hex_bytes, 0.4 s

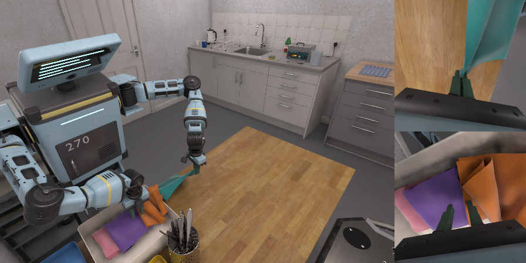R -312 842 626, -8 99 -7, 78 10 62, 31. L -37 787 837, 0 100 0, -58 0 81, 3. Base. Camera 1651, -2 54 84, 100 4 0

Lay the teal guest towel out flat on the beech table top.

80389B86A85980F7F4A82800800800800800800F99800800800
